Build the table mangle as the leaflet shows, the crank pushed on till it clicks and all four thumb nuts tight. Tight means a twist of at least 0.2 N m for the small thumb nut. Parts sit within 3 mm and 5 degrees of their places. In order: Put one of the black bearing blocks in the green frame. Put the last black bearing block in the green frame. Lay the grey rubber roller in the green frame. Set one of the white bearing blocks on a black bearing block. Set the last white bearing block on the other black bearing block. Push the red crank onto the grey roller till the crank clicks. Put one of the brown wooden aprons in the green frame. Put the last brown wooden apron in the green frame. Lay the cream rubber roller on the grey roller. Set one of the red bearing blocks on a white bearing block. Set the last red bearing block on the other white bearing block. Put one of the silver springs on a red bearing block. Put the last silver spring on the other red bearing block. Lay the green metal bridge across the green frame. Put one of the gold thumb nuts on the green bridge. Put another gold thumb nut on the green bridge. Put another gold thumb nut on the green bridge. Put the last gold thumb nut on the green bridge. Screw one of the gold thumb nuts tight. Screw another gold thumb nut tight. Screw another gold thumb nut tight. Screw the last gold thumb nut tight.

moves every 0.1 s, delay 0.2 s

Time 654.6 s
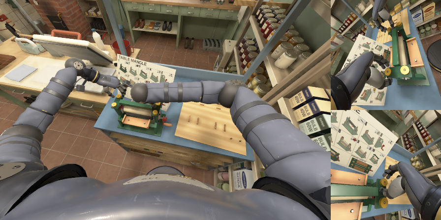C559 R487630343500600500550500586036t515521624i523572626m506572625r490541564l479540557e556575313 L430630356500600500404500473036t514479624i524428626m506428625r490459564l478461558e380592278

R501500499500462501500r500499501 L502499499501451500500r500501501l500500501e501515476
R501500500500461501500 L501499500501450500500r500501501e511523484
R501500501500461500500l501499501 L501500500500449500500
R501501500500461500500 L501501501500449501500
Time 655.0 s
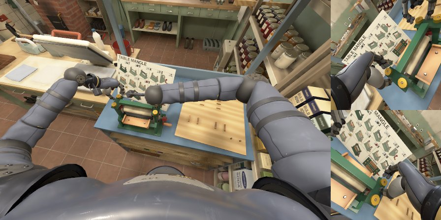C559 R487630343500600500495500600036t515521624i523572626m506572625r490540566l478540559e570569313 L430630356500600499447500415036t514479624i524428626m506428625r490459565l479461559e379598268

R501501500500462501500e525484496 L500502501500451501500
R501501500499475501500 L500501500500468501500
L501500499500488501500
R499500500500499501500
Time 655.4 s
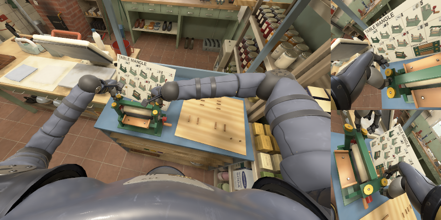C559 R487631343501600500442500582036t515521624i523572626m506572625r490540566l479539560e580563312 L430630356501600500516500401036t514479624i524428626m506428625r490460566l478461559e389608269

L499500500499500500500
hold
Rt500504500i500496500m500497500 Lt501498500i500506499m500503500
Rt500505500i500494500m500495500 Lt501496500i500507499m500505500
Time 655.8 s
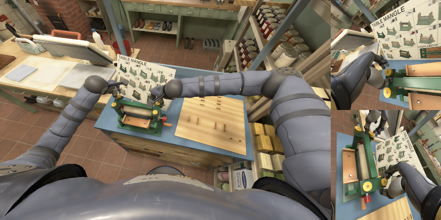C559 R487631343500600500439500579036t515521624i523572626m506572625r490540566l479539560e581563312 L431630356501600500521500402036t514479624i524428626m506428625r490460566l478461559e390608270

Rt500505500i500494500 Li500507500m500505500
Rt500504500i500494500m500495500 Lt500497500i499505500m500505500
Rt500504500i500494500m500495500 Lt500497500i500505500m500505500
Rt500504500i500494500m500495500 Lm500505500
